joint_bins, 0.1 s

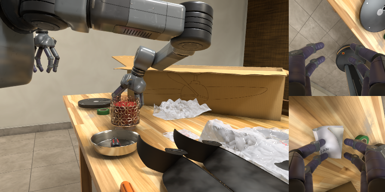R joints 75 61 -92 96 -78 64 116, 581 -156 34, 1 39 -92, -4 92 39, 49, tips 22 -39 175, 22 29 175, -22 29 175, -22 -35 175. L joints 122 68 -116 121 102 -88 140, 560 289 210, 0 0 -100, 0 -100 0, 69, tips 22 44 176, 22 -44 176, -22 -44 176, -22 44 176. Torso joints 541. Camera -379 -660 296, 91 38 -18, 39 -92 0

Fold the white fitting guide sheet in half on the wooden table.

127 129 128 128 130 127 126 62 128 128 128 128 128 128 128 128 128 128 128 128 128 128 128 128 128 128 128 117 128 128 128 128 128 128 128 128 128 128 128 128 128
